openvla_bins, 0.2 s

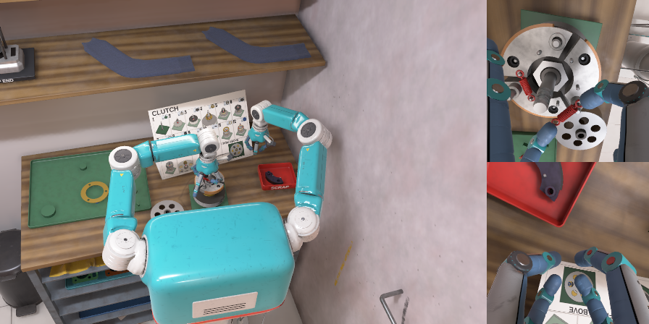R 53 -56 1946, -9 65 75, -99 -17 2, 24, tips 0 -19 123, 19 0 123, 0 19 123, -19 0 123. L -140 67 1769, -9 65 75, 89 38 -23, 36, tips 0 25 111, 87 0 116, 0 -25 111, -86 0 116. Base. Camera 1555, 9 -65 -75

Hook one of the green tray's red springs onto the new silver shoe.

128 128 128 128 128 128 50 128 128 128 128 128 128 128 128 128 128 128 128 127 135 135 128 129 129 43 128 128 128 128 128 128 128 128 128 128 128 128 128 128 128
